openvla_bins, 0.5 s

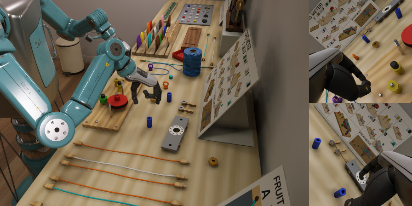R -27 -7 902, 0 80 59, 100 1 -2, 39, tips 15 10 124, 15 84 125, 6 43 74. L -140 -165 1147, 1 81 59, -96 -16 24, 4, tips 15 -34 124, 16 -60 125, 6 -45 63. Base. Camera 643, -1 -81 -59

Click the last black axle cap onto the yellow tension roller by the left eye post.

128 128 128 128 128 128 105 128 128 128 128 128 128 128 128 128 107 148 114 128 131 128 0 128 128 128 128 128 128 128 128 128 128 128 128
